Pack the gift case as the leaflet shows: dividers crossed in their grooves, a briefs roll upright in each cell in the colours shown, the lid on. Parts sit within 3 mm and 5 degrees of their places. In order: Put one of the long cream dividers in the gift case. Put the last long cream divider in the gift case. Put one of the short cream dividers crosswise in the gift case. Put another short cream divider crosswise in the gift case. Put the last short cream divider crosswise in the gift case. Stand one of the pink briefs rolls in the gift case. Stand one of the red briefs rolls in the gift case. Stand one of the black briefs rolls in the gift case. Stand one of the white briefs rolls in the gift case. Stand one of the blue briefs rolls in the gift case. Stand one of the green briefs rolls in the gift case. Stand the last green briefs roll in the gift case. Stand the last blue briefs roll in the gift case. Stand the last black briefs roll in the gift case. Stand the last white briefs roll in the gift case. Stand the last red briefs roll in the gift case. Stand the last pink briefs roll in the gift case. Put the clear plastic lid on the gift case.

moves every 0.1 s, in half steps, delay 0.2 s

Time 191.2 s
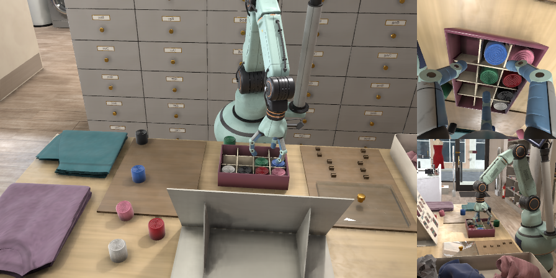C531 R555683528494599510452505413080t500452646i542524646m458524646e548566587

R516506501
R508508500500502500500
R503512500
R500510500
R500508500
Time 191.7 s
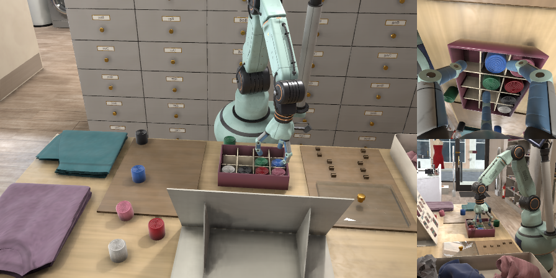C531 R559685528492599514447507416081t500451646i542524646m458524646e549567584

R500506500
R500504500
R499502501
hold
R500500503
